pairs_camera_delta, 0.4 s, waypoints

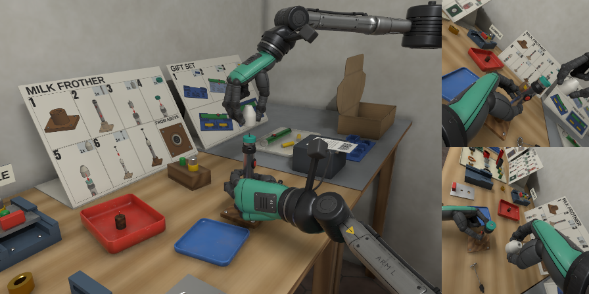R 58 -66 732, 3 94 34, -95 13 -29, 24, tips 15 25 124, 24 63 126, 6 64 125, -10 43 56, -22 42 51. L 54 62 688, -6 -17 98, 100 -4 5, 17, tips 15 -28 124, 25 -60 126, 6 -61 125, -10 -43 56, -22 -41 51. Base. Camera 383, -2 -94 -34

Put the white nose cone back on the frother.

R: position x=-3 y=-3 z=-52 rotation rx=+0.0 ry=+0.0 rz=-0.1 grip=-15 thumb thumb_x=+2 thumb_y=+19 thumb_z=-5 index index_x=-2 index_y=-12 index_z=-4 middle middle_x=+0 middle_y=-7 middle_z=-3 ring ring_x=+0 ring_y=+0 ring_z=+0 little little_x=+0 little_y=+0 little_z=+0 | L: position x=+0 y=+0 z=+0 grip=-15 thumb thumb_x=+3 thumb_y=-19 thumb_z=-6 index index_x=-3 index_y=+12 index_z=-5 middle middle_x=+0 middle_y=+7 middle_z=-3 ring ring_x=+0 ring_y=+1 ring_z=+0 little little_x=+1 little_y=+1 little_z=+1
